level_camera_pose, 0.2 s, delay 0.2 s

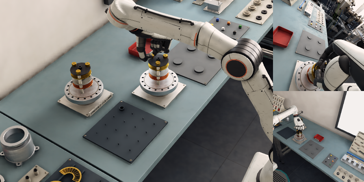R 14 930 1265, 0 100 0, 81 0 59, 2, tips 20 49 154, 26 80 156, 9 63 90, -14 60 80, -31 59 72. Base. Camera 1079, -3 66 75, 100 5 0
R504733566500600500581500559002t500500500i500500500m500500500r500500500l500500500 B500500500

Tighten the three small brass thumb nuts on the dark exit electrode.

R503733566500600500581500559003t500498500i500502500m500499501r500499500l500500501
